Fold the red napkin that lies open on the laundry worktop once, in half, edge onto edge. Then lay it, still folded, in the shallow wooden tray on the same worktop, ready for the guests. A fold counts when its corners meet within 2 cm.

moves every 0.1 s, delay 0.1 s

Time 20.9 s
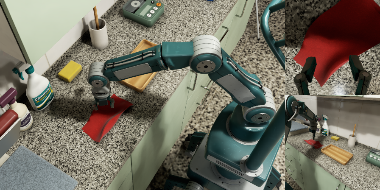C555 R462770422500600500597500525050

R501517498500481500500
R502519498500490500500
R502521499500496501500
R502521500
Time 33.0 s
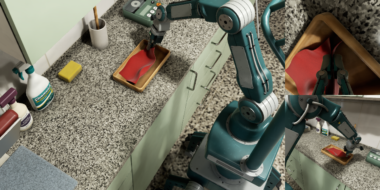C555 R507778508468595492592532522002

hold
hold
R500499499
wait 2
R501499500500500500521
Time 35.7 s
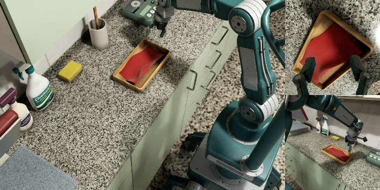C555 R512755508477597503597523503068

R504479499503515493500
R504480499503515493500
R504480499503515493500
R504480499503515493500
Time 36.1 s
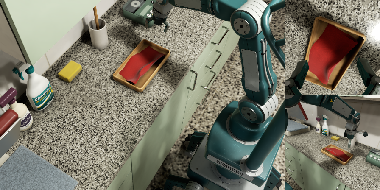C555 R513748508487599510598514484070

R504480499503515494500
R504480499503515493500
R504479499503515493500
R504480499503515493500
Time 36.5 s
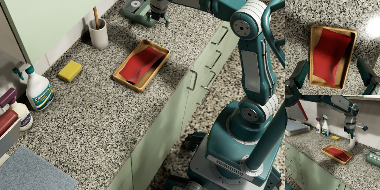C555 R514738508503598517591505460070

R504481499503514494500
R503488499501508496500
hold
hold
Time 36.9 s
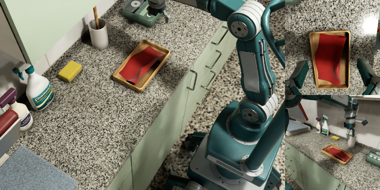C555 R515733508511598519585500448070

R501499500500500500500
hold
hold
hold
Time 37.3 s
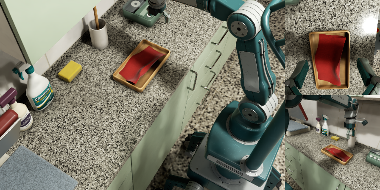C555 R515733508511598519585500448070

hold
hold
hold
hold
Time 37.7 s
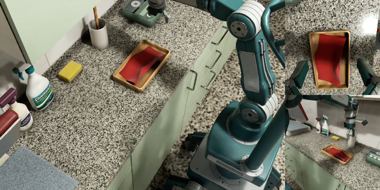C555 R515733508511598519585500448070

done
